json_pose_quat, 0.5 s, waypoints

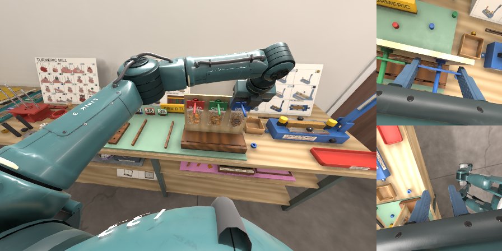R 366 -342 333, -1 0 -100, -99 -14 1, 35. L 560 -81 221, 49 7 -87, 14 -99 0, 69. Base. Head 14 42. Camera 111 20 487, 72 18 -67, 24 -97 0
{"right": {"position": [0.366, -0.342, 0.333], "rotation": [0.002, 0.755, -0.655, -0.004], "gripper": 0.035}, "left": {"position": [0.560, -0.081, 0.221], "rotation": [0.019, -0.964, -0.068, -0.256], "gripper": 0.069}, "base": [0.000, 0.000, 0.000], "head": [0.245, 0.731]}

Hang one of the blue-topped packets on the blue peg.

{"left": {"gripper": 0.084}, "head": [0.247, 0.732]}
